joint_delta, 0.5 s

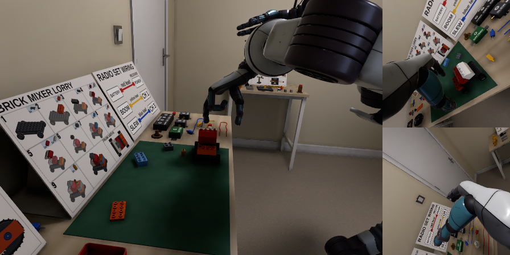R joints 112 120 -35 143 -115 75 -23, 482 -539 450, 97 7 -25, 1 -98 -22, 119, tips 21 -14 152, 30 130 154, 6 130 155. L joints 144 -4 -94 99 68 -105 80, 626 -244 147, 8 42 -90, -98 19 0, 56, tips 22 -6 153, 21 -110 155, 9 -55 92. Torso joints 266. Base. Camera 825 539 414, -11 -93 -35, -99 11 4

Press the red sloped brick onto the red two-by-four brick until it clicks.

R500500500500500500500500 L493499494502494502504499t499500500i500500500m500500500 B500500500
